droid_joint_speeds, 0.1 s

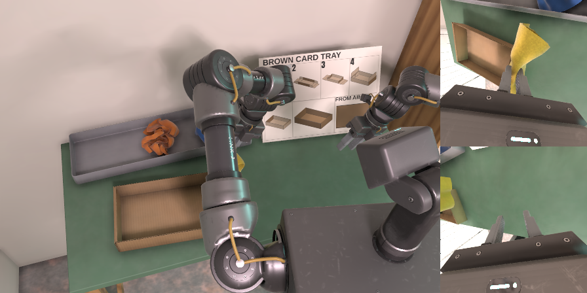R joints 88 32 -94 96 -63 9 -42, 547 -122 146, -1 43 -90, 29 -86 -41, 41. L joints 114 7 -134 93 -75 22 -5, 533 244 189, -8 41 -91, 17 -89 -42, 11. Torso joints 805. Base. Camera -242 295 1203, 61 -2 -79, -6 -100 -2

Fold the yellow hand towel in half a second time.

[0.00, 0.00, 0.00, -0.02, 0.00, 0.01, -0.02, 0.63, 0.18, 0.40, -0.09, 0.51, 0.04, -0.18, 0.05, 0.95, 0.000, 0.000, 0.000, 0.00]
